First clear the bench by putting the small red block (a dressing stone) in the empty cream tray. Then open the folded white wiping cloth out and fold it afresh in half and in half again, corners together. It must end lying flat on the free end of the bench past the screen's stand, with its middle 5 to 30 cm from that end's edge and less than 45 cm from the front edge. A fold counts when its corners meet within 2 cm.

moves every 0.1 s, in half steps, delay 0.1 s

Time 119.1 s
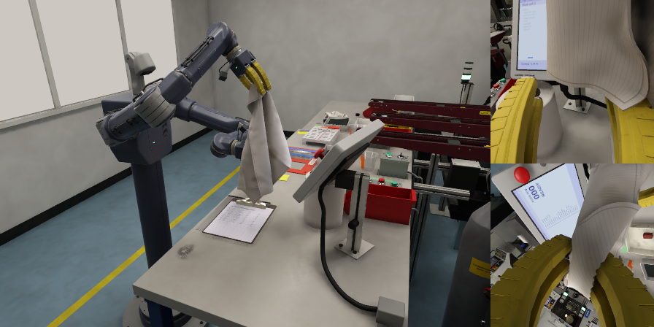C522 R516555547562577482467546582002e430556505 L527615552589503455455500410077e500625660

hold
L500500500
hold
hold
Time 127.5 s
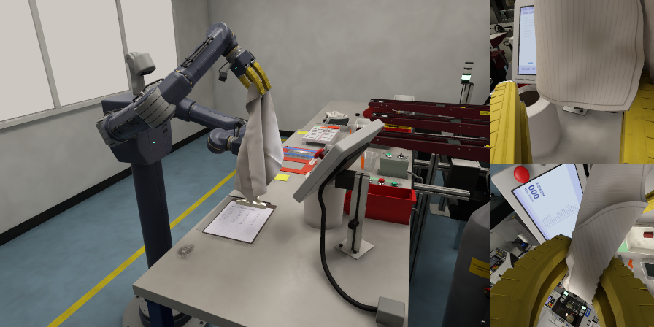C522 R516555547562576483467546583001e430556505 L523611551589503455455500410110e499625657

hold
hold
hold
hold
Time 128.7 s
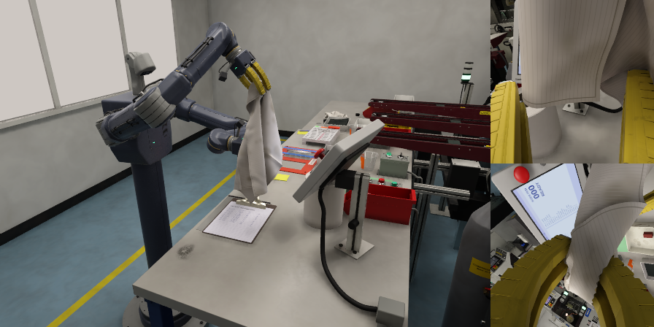C522 R516555547562576483467546583001e430556505 L523611551589503455455500410110e499625657

hold
hold
hold
hold
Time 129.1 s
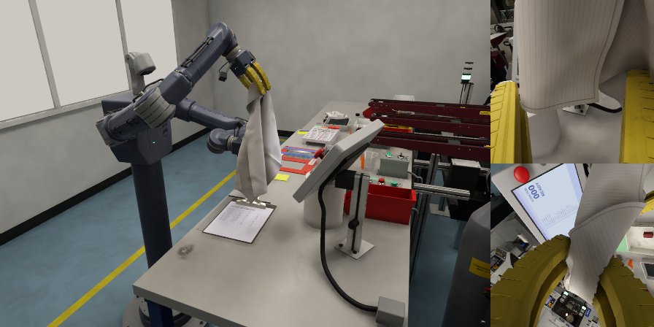C522 R516555547562576483467546583001e430556505 L523611551589503455455500410110e499625657

hold
hold
hold
hold
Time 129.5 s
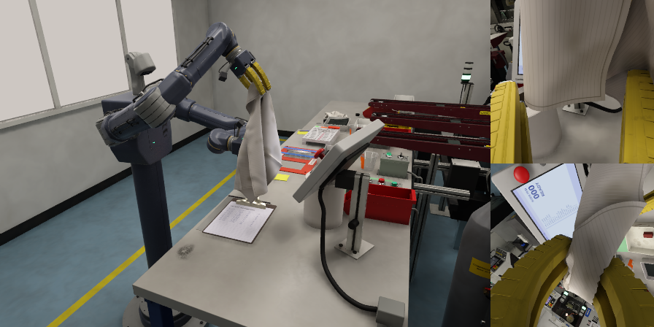C522 R516555547562576483467546583001e430556505 L523611551589503455455500410110e499625657

hold
hold
hold
hold
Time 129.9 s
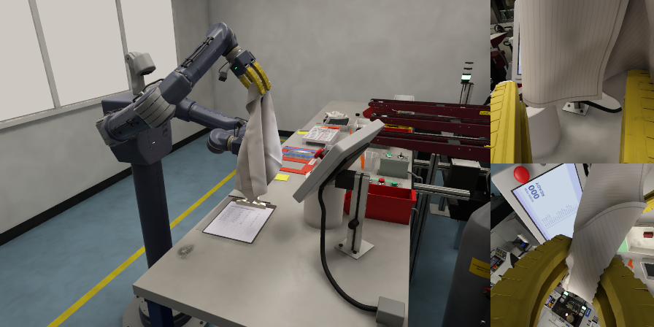C522 R516555547562576483467546583001e430556505 L523611551589503455455500410110e499625657

hold
hold
hold
hold
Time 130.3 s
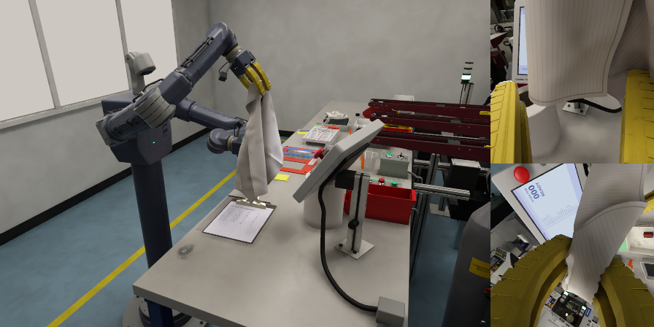C522 R516555547562576483467546583001e430556505 L523611551589503455455500410110e499625657

hold
L496496494489500506500
L494492489475500513500e490516484
L491490485469498515500e485520480
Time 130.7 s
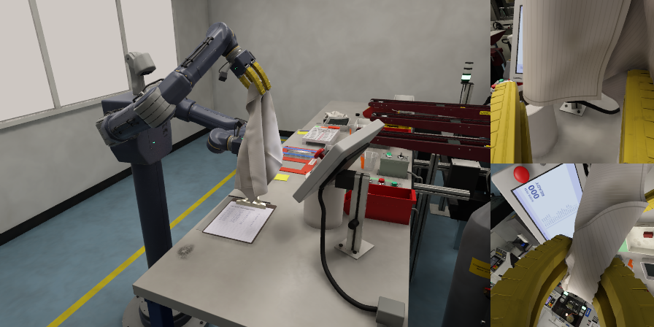C522 R516555547562576483467546583001e430556505 L523611550589504455456493411110e499626657

L493490486469498515500
L493490486469500515500
L492490488472500514500
L494494493483498508500
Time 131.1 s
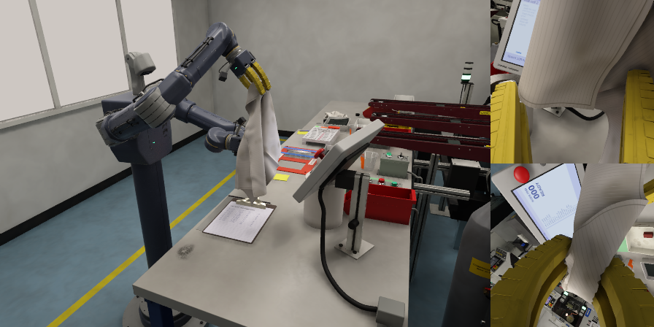C522 R516555547562576483467546583001e430556505 L521608547589503455458468415110e495631653

hold
hold
hold
hold
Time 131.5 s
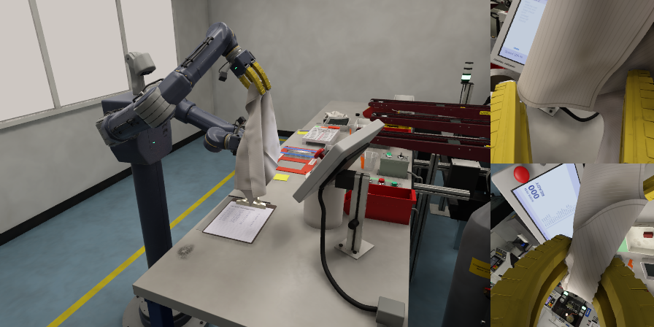C522 R516555547562576483467546583001e430556505 L521608547590503456460463416110e494633651

hold
hold
hold
hold
hold
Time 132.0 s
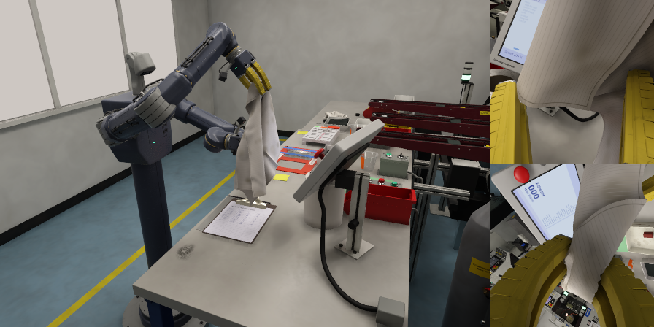C522 R516555547562576483467546583001e430556505 L521608547590503456460463416110e494633651

hold
hold
hold
hold
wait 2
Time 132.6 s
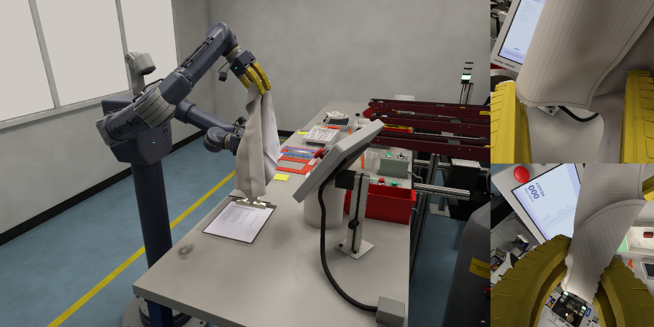C522 R516555547562576483467546583001e430556505 L521608547590503456460463416110e494633651

hold
hold
hold
hold
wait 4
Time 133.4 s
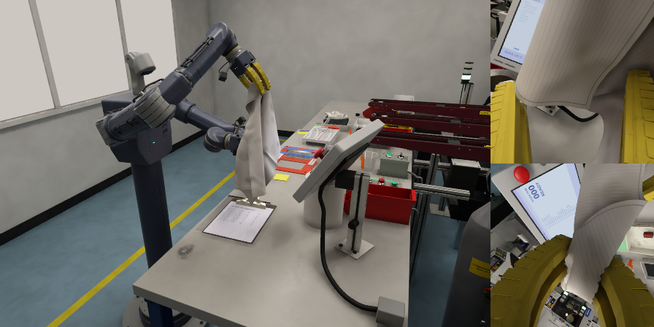C522 R516555547562576483467546583001e430556505 L521608547590503456460463416110e494633651

hold
hold
hold
hold
hold
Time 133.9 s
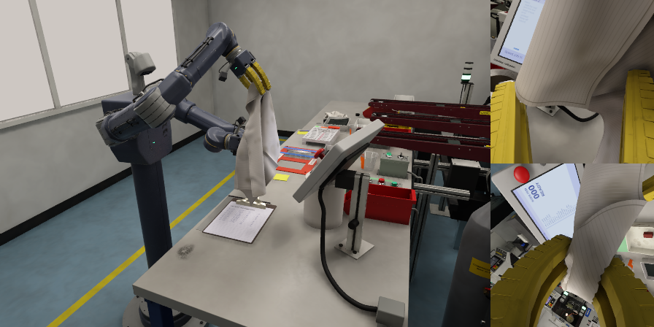C522 R516555547562576483467546583001e430556505 L521608547590503456460463416110e494633651

hold
hold
hold
hold
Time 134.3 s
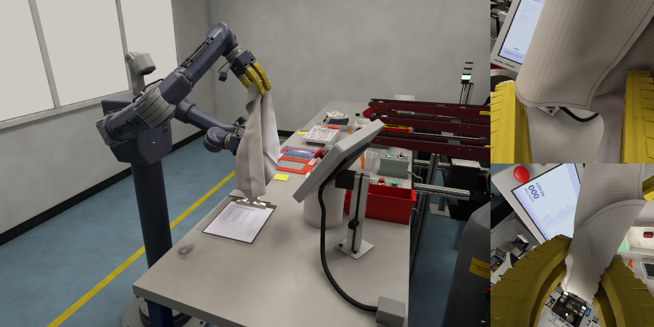C522 R516555547562576483467546583001e430556505 L521608547590503456460463416110e494633651

hold
hold
hold
hold
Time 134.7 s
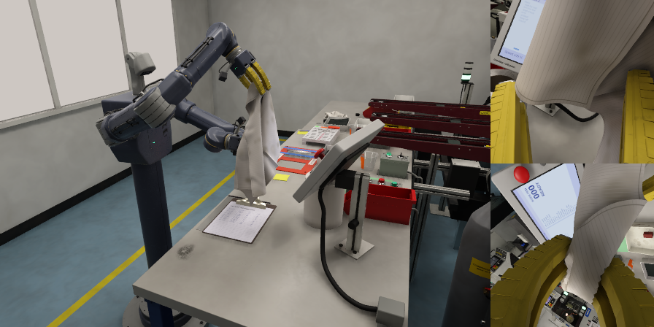C522 R516555547562576483467546583001e430556505 L521608547590503456460463416110e494633651

hold
L506504505509502495495e512484512
L511506509519504491490
L514506513525504489500
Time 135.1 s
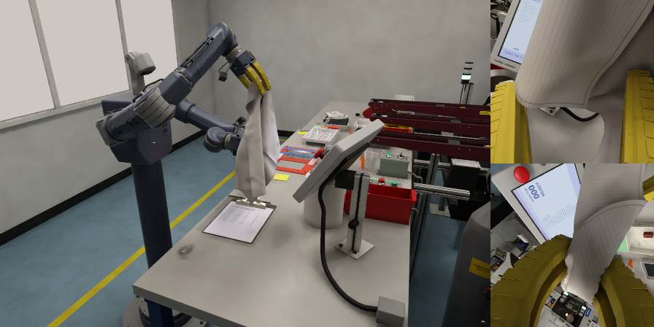C522 R516555547562576483467546583001e430556505 L521608547589503455459466416110e494632652

L512506512523504488490
L510506511523504488490
L514506513523504488490e518470523
L512508512520504489500e518470523
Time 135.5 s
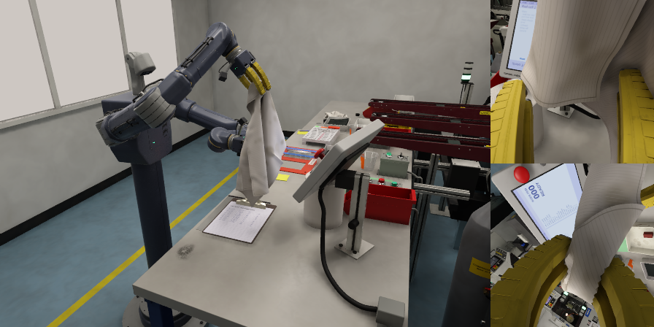C522 R516555547562576483467546583001e430556505 L524610550588503453454484412098e498627657

L512506512517502492490
L510506511511502494500
L508504510508504497490
L508506512
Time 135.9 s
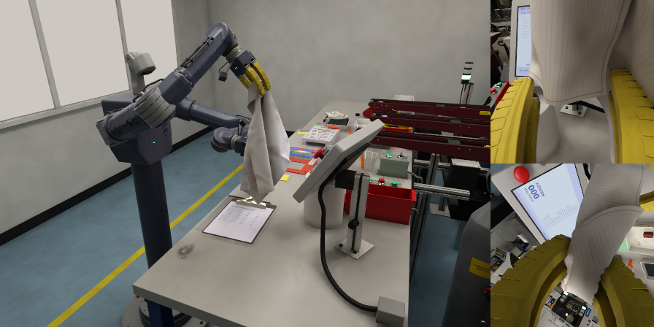C522 R516555547562576483467546583001e430556505 L526611552588503452452499412083e501622661

L508504512500504500492
L508504510500504500500
L510504511500504500492
L507506510500504500500
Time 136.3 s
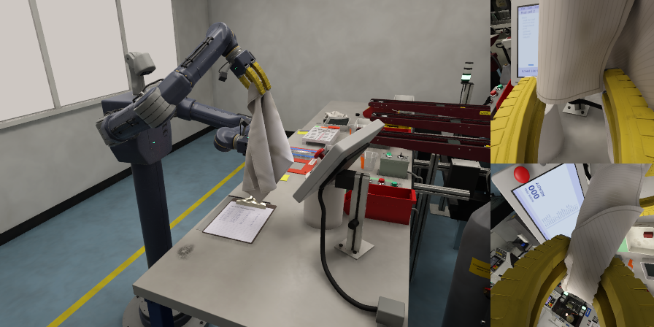C522 R516555547562576483467546583001e430556505 L528612555586503450450500414070e503621666

L505504509
L504502506500502500500e505490509
hold
hold
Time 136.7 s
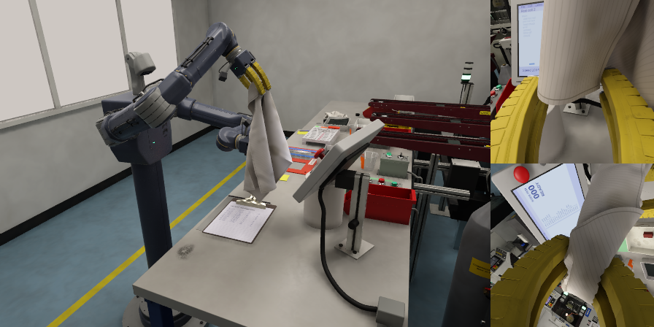C522 R516555547562576483467546583001e430556505 L529613557585503448448500415064e504620669

hold
hold
hold
L494520508500504500503
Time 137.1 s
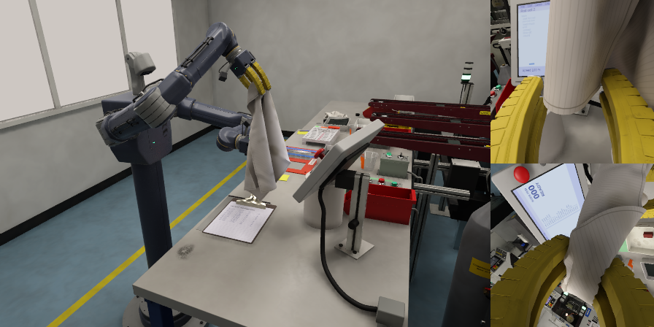C522 R516555547562576483467546583001e430556505 L530613557585503448448500415064e504620669

L488540517500506500505
L486548520500508500500e501524531
L485546519500508500505e502520534
L484538526500508500500e503518537
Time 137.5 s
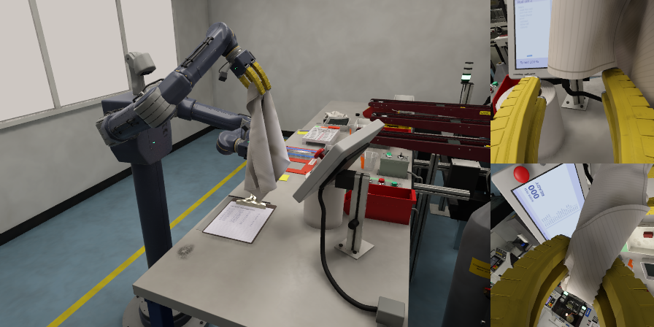C522 R516555547562576483467546583001e430556505 L527619559583504445444500417070e505624674

L481532533500508500500e503516541
L479522541500508500500e504512546
L478514545500506500504e504508550
L477512547500506500500
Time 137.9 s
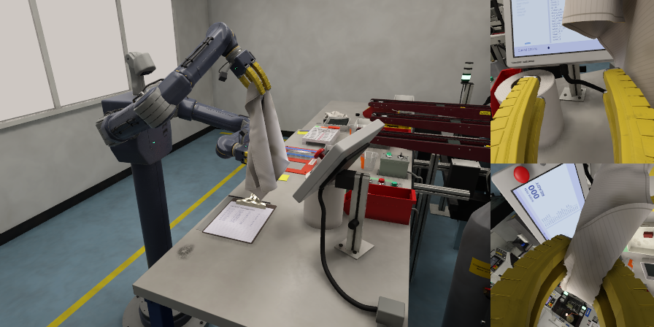C522 R516555547562576483467546583001e430556505 L523626566580503440440500420072e505627683

L478510543500506500500
L488506525500504500500
L497502507
hold
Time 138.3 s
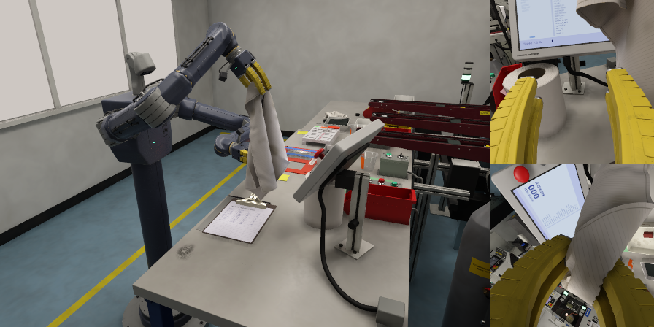C522 R516555547562576483467546583001e430556505 L519628575577503437437500423077e505629692

hold
hold
hold
hold
